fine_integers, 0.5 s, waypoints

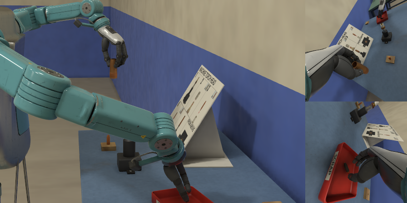R 559 -328 48, 38 -6 -92, 17 99 0, 37, tips 15 21 124, 24 73 126, 6 74 125. L 425 335 279, 0 0 -100, -79 61 0, 18, tips 15 -30 124, 25 -63 125, 5 -62 124. Base. Camera 303 -1497 545, 14 97 -22, 99 -14 2
55883,-32764,4848,2365,27353,-439,3718,1456,2108,12404,2376,7301,12563,594,7351,12548,42529,33533,27868,-13828,28139,26,1758,1548,-3021,12388,2498,-6331,12485,496,-6228,12355,0,0,0

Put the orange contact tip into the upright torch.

55313,-31353,15806,2443,28056,-366,3754,1466,2126,12450,2373,7259,12553,591,7359,12544,42515,33531,27914,-13827,28136,25,307,1717,-5621,11388,2211,-4938,11986,596,-5028,11755,1,-3,0
